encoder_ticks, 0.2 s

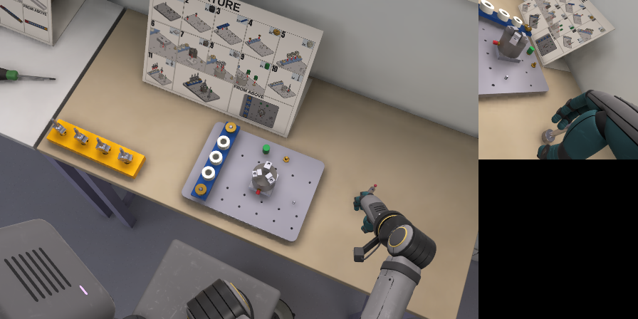R joints -63 -61 -77 110 -34 62 -44, 376 -187 114, 0 1 -100, 82 57 0, 34, tips 12 16 105, 17 63 106, 4 62 105. Torso joints 476. Base. Camera 9 -63 1126, 34 16 -93, 44 -90 1
1327,1352,1167,3304,1666,2757,1549,34,12,16,105,17,63,106,4,62,105,476,0,0,2048

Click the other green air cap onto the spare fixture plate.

1277,1341,1090,3203,1636,2756,1526,34,12,16,105,17,63,106,4,62,105,476,0,0,2048
